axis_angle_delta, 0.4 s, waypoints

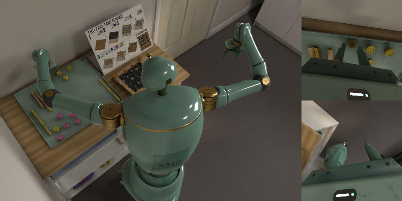R 405 -509 204, 0 0 -100, -17 -99 0, 75. L 591 569 47, 12 6 -99, 37 -93 -1, 37. Base. Camera -499 257 1386, 50 -17 -85, -23 -97 5

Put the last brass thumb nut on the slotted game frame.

right position: 0.0 0.0 0.0
left position: 0.5 0.0 -1.8; rotation: 0.58 -0.68 0.45 0.4
base: 0.0 0.0 0.0
